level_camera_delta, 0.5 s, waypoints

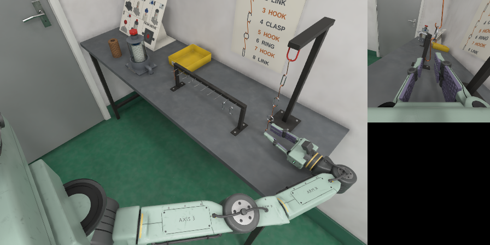R 291 651 509, -63 0 77, 74 -28 61, 26. Base. Camera 738, -4 75 66, 100 5 0

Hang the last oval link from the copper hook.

R502500485496513507500 B500500500
